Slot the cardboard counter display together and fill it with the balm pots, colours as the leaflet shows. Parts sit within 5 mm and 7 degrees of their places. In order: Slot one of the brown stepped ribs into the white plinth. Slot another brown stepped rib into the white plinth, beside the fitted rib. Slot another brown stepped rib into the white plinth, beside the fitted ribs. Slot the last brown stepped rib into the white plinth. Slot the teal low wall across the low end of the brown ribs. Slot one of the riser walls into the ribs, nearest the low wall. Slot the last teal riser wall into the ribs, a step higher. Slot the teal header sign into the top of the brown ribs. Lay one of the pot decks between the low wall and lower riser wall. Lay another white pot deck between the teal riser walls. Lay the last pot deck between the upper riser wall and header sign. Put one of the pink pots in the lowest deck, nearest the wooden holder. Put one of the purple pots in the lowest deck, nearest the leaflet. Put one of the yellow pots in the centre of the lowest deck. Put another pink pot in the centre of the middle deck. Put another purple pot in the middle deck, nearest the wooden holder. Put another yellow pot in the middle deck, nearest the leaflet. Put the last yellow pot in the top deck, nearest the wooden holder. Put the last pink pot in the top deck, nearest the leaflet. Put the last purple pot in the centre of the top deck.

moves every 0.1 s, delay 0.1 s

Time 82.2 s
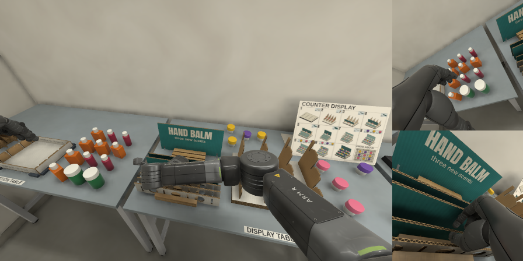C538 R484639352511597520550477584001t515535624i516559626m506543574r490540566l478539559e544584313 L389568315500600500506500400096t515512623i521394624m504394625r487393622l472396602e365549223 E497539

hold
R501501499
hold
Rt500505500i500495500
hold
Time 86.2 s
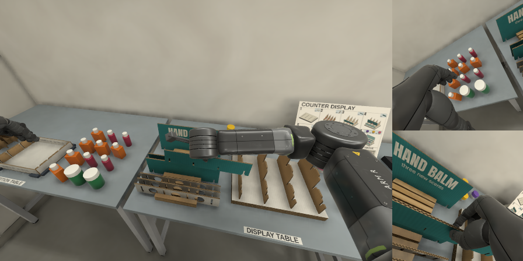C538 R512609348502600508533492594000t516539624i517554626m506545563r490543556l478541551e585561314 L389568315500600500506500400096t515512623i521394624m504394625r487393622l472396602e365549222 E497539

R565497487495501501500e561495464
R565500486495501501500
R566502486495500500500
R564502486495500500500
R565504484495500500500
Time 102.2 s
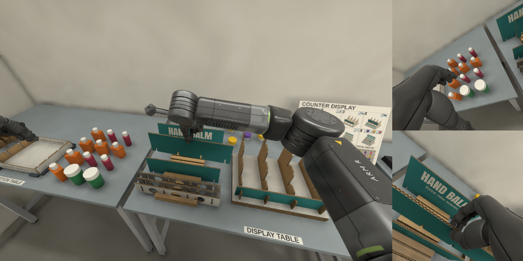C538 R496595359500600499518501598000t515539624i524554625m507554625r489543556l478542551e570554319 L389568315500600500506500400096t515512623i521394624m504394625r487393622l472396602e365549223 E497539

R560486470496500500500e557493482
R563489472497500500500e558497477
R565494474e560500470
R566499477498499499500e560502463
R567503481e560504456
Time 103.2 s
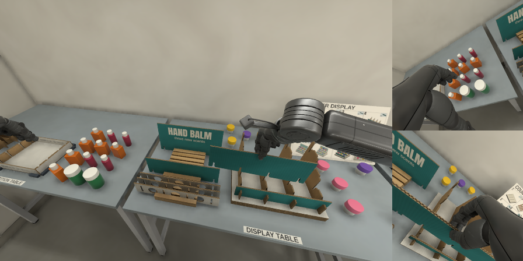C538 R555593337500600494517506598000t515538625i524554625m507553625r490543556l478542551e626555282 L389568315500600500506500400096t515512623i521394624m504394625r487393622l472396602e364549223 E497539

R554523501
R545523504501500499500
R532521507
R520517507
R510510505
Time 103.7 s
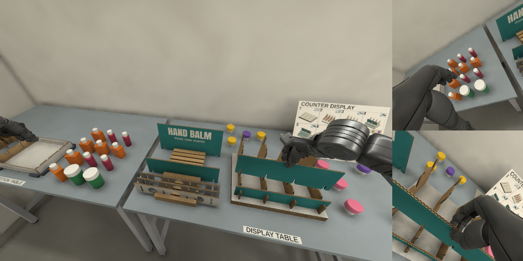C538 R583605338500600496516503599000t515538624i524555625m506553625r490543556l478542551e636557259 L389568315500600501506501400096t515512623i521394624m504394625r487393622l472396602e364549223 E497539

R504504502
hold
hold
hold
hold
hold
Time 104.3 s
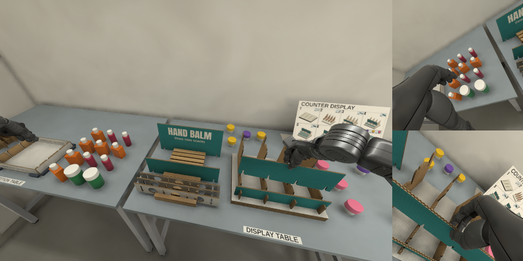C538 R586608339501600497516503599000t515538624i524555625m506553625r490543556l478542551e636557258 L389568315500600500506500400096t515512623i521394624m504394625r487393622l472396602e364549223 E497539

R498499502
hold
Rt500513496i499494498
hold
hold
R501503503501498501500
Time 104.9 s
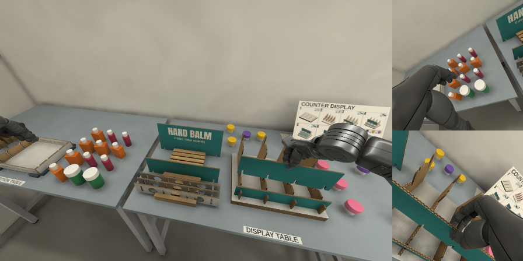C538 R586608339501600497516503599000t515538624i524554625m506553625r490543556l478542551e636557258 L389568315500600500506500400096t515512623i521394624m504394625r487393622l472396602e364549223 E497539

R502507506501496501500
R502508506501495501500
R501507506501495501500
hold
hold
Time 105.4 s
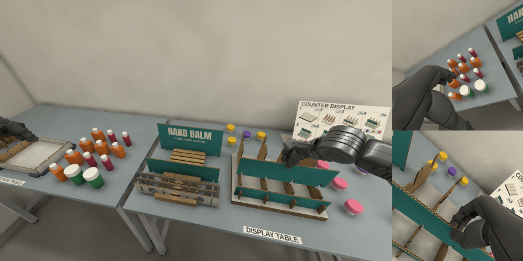C538 R586610341500600498511502599000t515538625i524554625m506553625r490543556l478542551e636558258 L389568315500600500506500400096t515512623i521394624m504394625r487393622l472396602e364549223 E497539

hold
hold
R501501502
R501503504499501500500
R501504505
R500504505499501500500
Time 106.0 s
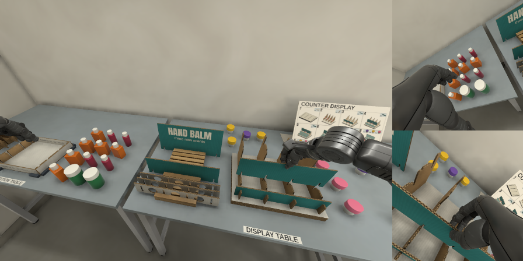C538 R586612343499600498510502600000t515538625i524554625m506553625r490543556l478542551e636558259 L389568315500600501506500400096t515512623i521394624m504394625r487393622l472396602e364549223 E497539

R500504504
R500505502
R501505501
R500506500
R500506500
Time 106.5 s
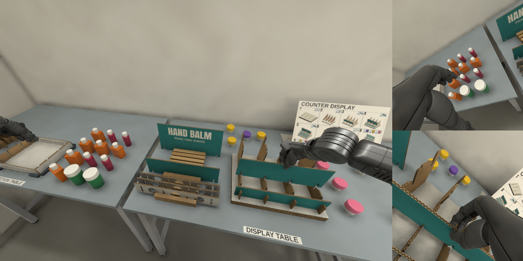C538 R587614344499600497510503599000t515538625i524554625m506553625r490543556l478542551e636559260 L389568315500600500506500400096t515512623i521394624m504394625r487393622l472396602e364549223 E497539

R500506500
R500505500t499512496m500491495
R500505500
R500506500
R501506500
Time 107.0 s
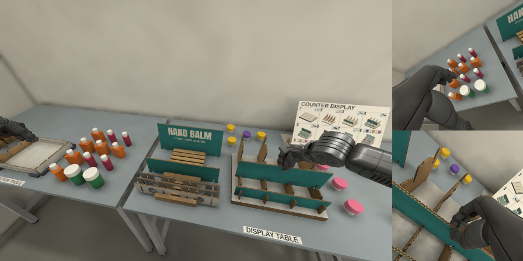C538 R586617344499600497510503599000t515538625i524554625m507553625r490543556l478542551e635559260 L389568315500600500506500400096t515512623i521394624m504394625r487393622l472396602e364549223 E497539

R501506500
R500505501
R500505501
R500505500
R500506500
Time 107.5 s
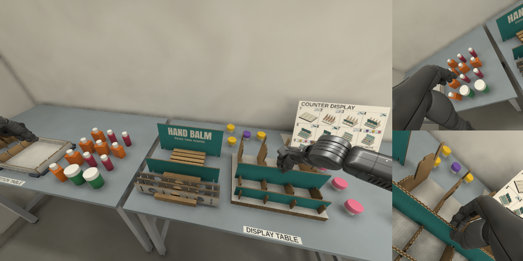C538 R586620344499600497510503599000t515538625i524554625m507553625r490543556l478542551e635560261 L389568315500600500506500400096t515512623i521394624m504394625r487393622l472396602e364549223 E497539

R500506500
R500506500
R500506500
R500506500
R500505500
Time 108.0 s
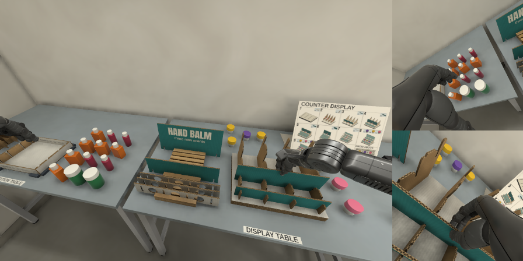C538 R586624344499600497510503599000t515538625i524554625m507553625r490543556l478542551e635561261 L389568315500600500506500400096t515512623i521394624m504394625r487393622l472396602e364549223 E497539

R501505500
R501504501
hold
hold
hold
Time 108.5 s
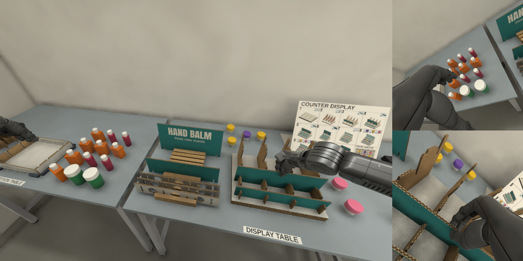C538 R587626344499600497510503599000t515538625i524554625m507553625r490543556l478542551e635561261 L389568315500600500506500400096t515512623i521394624m504394625r487393622l472396602e364549223 E497539

R500500500t500508498i499496499m499494497
Rt500502499i500499499m500498499
Rt500499500i500501500m500501500
Rt500499500i500502500m500502500
Rt500499500i500502500m500502500
Rt500498500i500503500m500503500
Rt500496500i500505500m500506500r500499502l500499501
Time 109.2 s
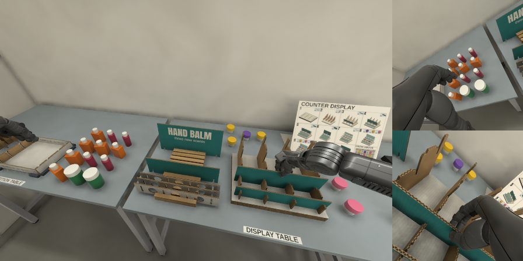C538 R587626344499600497510503599005t515536625i524557625m507555625r490543556l478542551e635561261 L389568315500600500506500400096t515512623i521394624m504394625r487393622l472396602e364549223 E497539

Ri500504500r500500504l501498505
Rm499504500r500499504l500499503
Rt500500499m499501500r501497504l501498505
R500498500r500498504l501499504
R500493500r500499505
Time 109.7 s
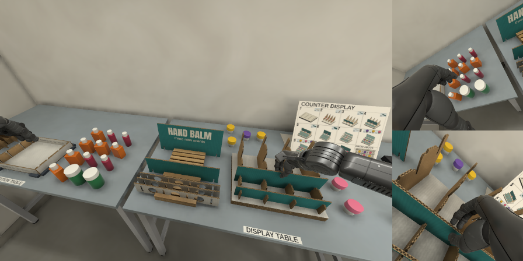C538 R587626344499600497510503599013t515533624i524561625m507561625r490540561l478540556e635561261 L389568315500600500506500400096t515512623i521394624m504394625r487393622l472396602e364549223 E497539

R500487500
R500481501l500500501
R495478501t500498500i499502500m500502500r500500501
R481478503500501499500
R463482505500502498500e489500532
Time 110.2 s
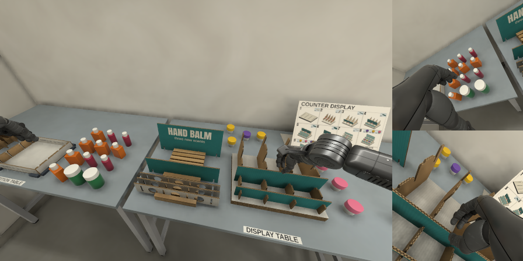C538 R585618344499600497511503599015t515532624i524562625m506562625r490540566l478539559e635560261 L389568315500600500506500400096t515512623i521394624m504394625r487393622l472396602e364549223 E497539

R448486509501502498500e482503545
R440490510501501498500
R435493510500501498500
R434496510500501499500
R434497510501501499500
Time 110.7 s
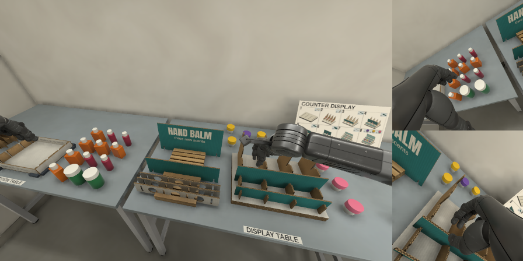C538 R561612347502600498513502599017t515531624i523563625m506563625r490540566l478539559e625562283 L389567315500600500506500400096t515512623i521394624m504394625r487393622l472396602e364549223 E497539

R435500510501502500500e448508550
R435502510e445505545
R435504510500501500500e441505540
R436505510501501500500e441507533
R436507510501501501500e439508527
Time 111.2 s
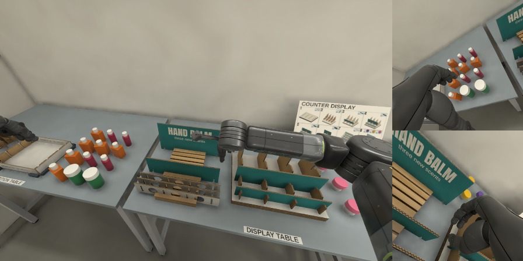C538 R524613353503600499516501599017t515531624i523563625m506563625r490540566l478539559e599566307 L389568315500600500506500400096t515512623i521394624m504394625r487393622l472396602e364549223 E497539

R437511509501501501500e439509521
R439513509501501501500e439508516
R445515508501502502500
R455516507
R467518505501501502500
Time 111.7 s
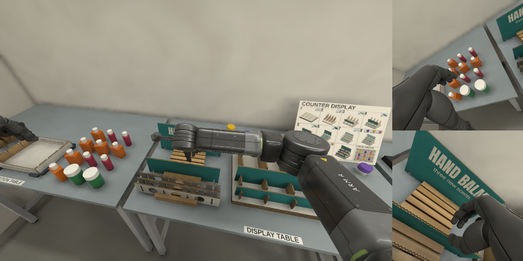C538 R493620358501600499519501598017t515531624i523563625m506563625r490540566l478539559e569570317 L389568315500600500506500400096t515512623i521394624m504394625r487393622l472396602e365549223 E497539

R480516503
R491509501
R498502500
hold
hold
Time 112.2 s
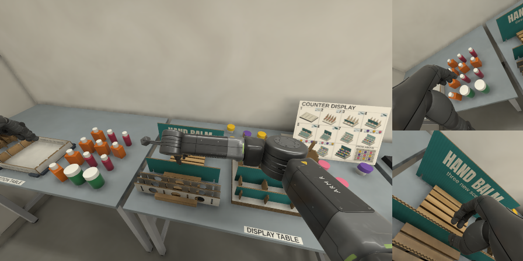C538 R485625360500600500519500598017t515531624i523563625m506563625r490540566l478539559e559574317 L389568315500600500506500400096t515512623i521394624m504394625r487393622l472396602e365549223 E497539

hold
hold
R502499499
R503499498
hold
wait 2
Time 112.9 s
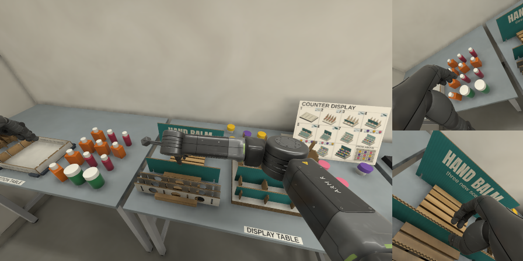C538 R486625359500600500519500598017t515531624i523563625m506563625r490540566l478539559e559574317 L389568315500600500506500400096t515512623i521394624m504394625r487393622l472396602e365549223 E497539

R501505499
R501510498500500501500
R501513498
R501512500
R501511500
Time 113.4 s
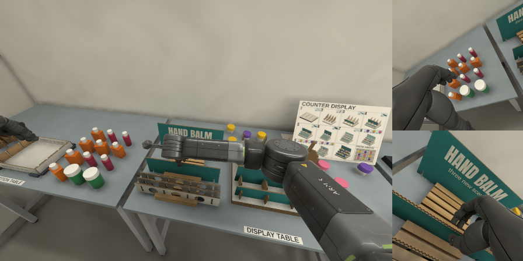C538 R486629359499600500519500598017t515531624i523563625m506563625r490540566l478539559e559576317 L389568315500600500506500400096t515512623i521394624m504394625r487393622l472396602e365549223 E497539

R501509499e497501500
R501504499
hold
hold
Rt500502500i500498500m500497500
Rt500504500i500496500m500495500
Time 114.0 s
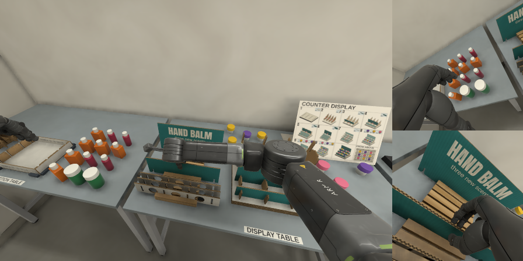C538 R486632359499600500519500598017t515531624i523563625m506563625r490540566l478539559e559577316 L389567315500600500506500400096t515512623i521394624m504394625r487393622l472396602e365549223 E497539

Rm500495500
Rt500504500i500496500m500495500
Rt500503500i500496500m500495500
Rt500503500i500496500m500495500
Rt500503500i500495500m500495500
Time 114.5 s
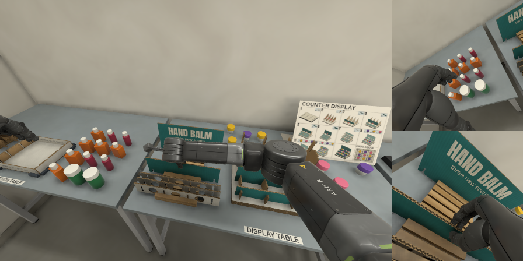C538 R486632359499600500519500598005t515536624i523557625m507555625r490540566l478539559e559577316 L389567315500600500506500400096t515512623i521394624m504394625r487393622l472396602e365549223 E497539

Rt500499500i500495500m500500499
Rt500501500i500498500m500498499
Rt500507498i500499499m499496498r500500499
Rt501513496i499497498m499493498r500500497l501500497
Rt501516495i499495498m499493497
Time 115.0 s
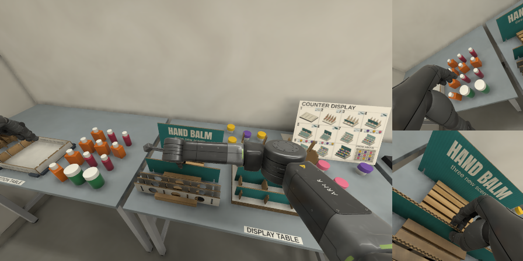C538 R486632359499600500519500598002t515536625i524553625m507553625r490540566l478539559e559577316 L389567315500600500506500400096t515512623i521394624m504394625r487393622l472396602e365549223 E497539

Rt501514495i499495498r500500497
R501496499t501514495i499494498m499492496r500500497l501500498
R501491499l500500498
R501484499502500500500r500500497l500500498
R501480499503500499500l500500498
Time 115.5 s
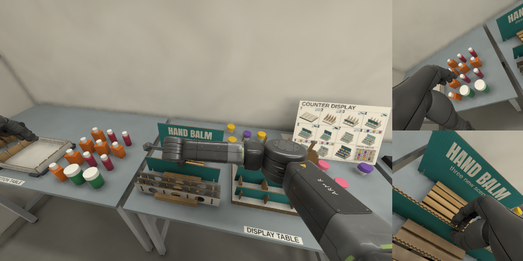C538 R486631359499600500519500598000t515538624i524553625m505553626r490540561l479539555e559577316 L389568315500600500506500400096t515512623i521394624m504394625r487393622l472396602e365549223 E497539

R501476499505500499500r500501497l500501498
R500476499505500499500
R501484499
Rr500501499l500501498
hold
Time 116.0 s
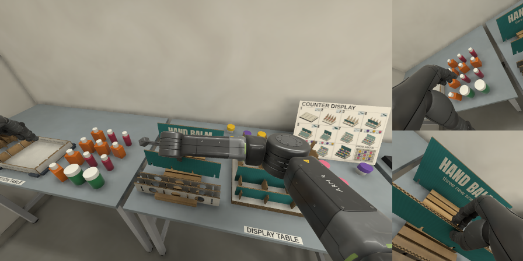C538 R485621359501600506519493598000t515538624i524553625m505553626r490541558l478540552e559573318 L389567315500600500506500400096t515512623i521394624m504394625r487393622l472396602e365549223 E497539

hold
R503490495501500498500r499501499l500501500
R506479489501500495500
R513470483501500495500e506482503
R521466479500500495500e513479503
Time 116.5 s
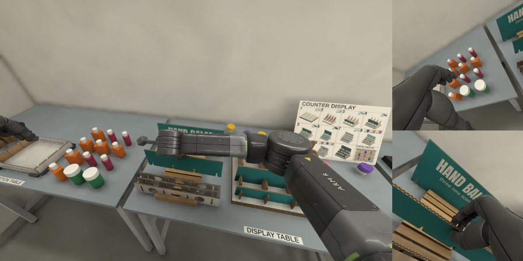C538 R487616356505600507519492598000t515538624i524553625m505553626r490542556l478542551e559571318 L389568315500600500506500400096t515512623i521394624m504394625r487393622l472396602e365549223 E497539

R534462477500499496500e527478501
R544462478499499496500e538467499
R554465481e548453495
R559470485499500499500e556449487
R563476489499500501500e561466479
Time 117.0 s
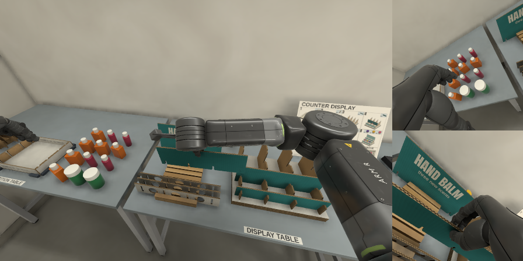C538 R504601347510599508517490598000t515538624i524553625m505553626r490542556l478542551e575556318 L389568315500600500506500400096t515512623i521394624m504394625r487393622l472396602e365549223 E497539

R565479493498499502500e565482471
R567484496498499502500e567493464
R568488500498500503500i498494497m500491495r500501499e563500458
R568492503499500503500e561507452
R568495505499500503500e555511448
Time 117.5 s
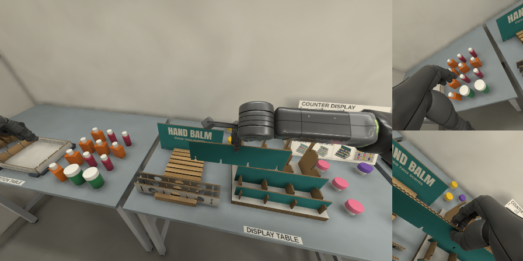C538 R536591344507600506516493598000t515538624i524553625m505552625r490543556l478542551e607546302 L389567315500600500506500400096t515512623i521394624m504394625r487393622l472396602e364549223 E497539

R567498507499499503500
R566501510499500504500
R564505513499500503500
R562509515500500502500
R554513515
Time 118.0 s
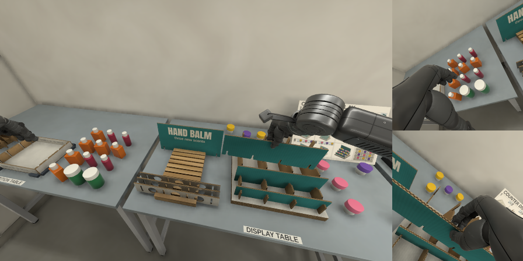C538 R572591349501600504516496599000t515538624i523554625m506552625r490543556l478542551e629552276 L389567315500600500506500400096t515512623i521394624m504394625r487393622l472396602e364549223 E497539

R544516514
R530517513
R518516511
R508510507
hold
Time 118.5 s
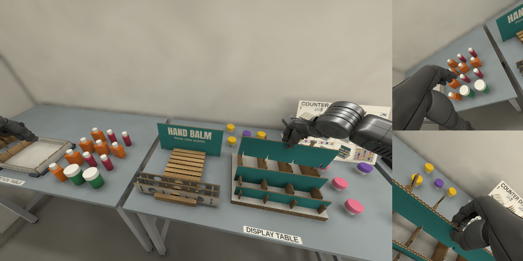C538 R589599356500600505516495599000t515538624i523554625m506552625r490543556l478542551e634555266 L389567315500600500506500400096t515512623i521394624m504394625r487393622l472396602e364549223 E497539

R500500500
hold
hold
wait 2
R499499501
hold
